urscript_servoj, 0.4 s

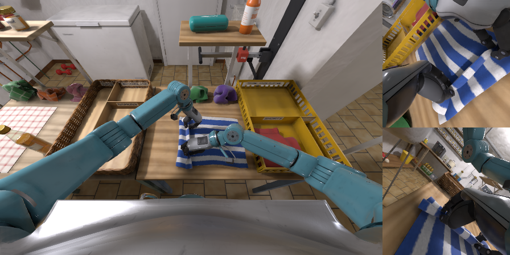R joints 36 33 -65 103 80 -42 -49, 342 9 31, 0 33 -94, 0 94 33, 1, tips 16 42 122, 21 58 125, 4 58 124. L joints 54 4 -55 66 52 -82 -44, 485 12 32, 0 33 -94, 0 94 33, 3, tips 16 -35 124, 21 -52 124, 4 -53 125. Torso joints 338. Base. Head 0 57. Camera 127 0 580, 54 0 -84, 0 -100 0
servoj([0.6317, 0.5812, -1.1336, 1.8052, 1.3933, -0.7357, -0.8483]) # right
rq_move(252) # right
set_thumb([0.016, 0.042, 0.122]) # right
set_index([0.021, 0.058, 0.125]) # right
set_middle([0.004, 0.058, 0.124]) # right
servoj([0.9465, 0.0662, -0.9671, 1.1508, 0.9065, -1.4259, -0.7631]) # left
rq_move(248) # left
set_thumb([0.016, -0.035, 0.124]) # left
set_index([0.021, -0.052, 0.124]) # left
set_middle([0.004, -0.053, 0.125]) # left
set_torso([0.338])
set_base([0.000, 0.000, 0.0000])
set_head([0.0009, 1.0002])

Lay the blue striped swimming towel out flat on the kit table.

servoj([0.6943, 0.5687, -1.1746, 1.8450, 1.2260, -0.8412, -0.6506]) # right
rq_move(201) # right
set_thumb([0.015, 0.028, 0.124]) # right
set_index([0.021, 0.066, 0.125]) # right
set_middle([0.004, 0.065, 0.125]) # right
servoj([0.8961, 0.0986, -0.9045, 1.1753, 0.9748, -1.3478, -0.8332]) # left
rq_move(212) # left
set_thumb([0.015, -0.031, 0.125]) # left
set_index([0.021, -0.064, 0.126]) # left
set_middle([0.004, -0.064, 0.126]) # left
set_base([0.000, 0.000, 0.0001])
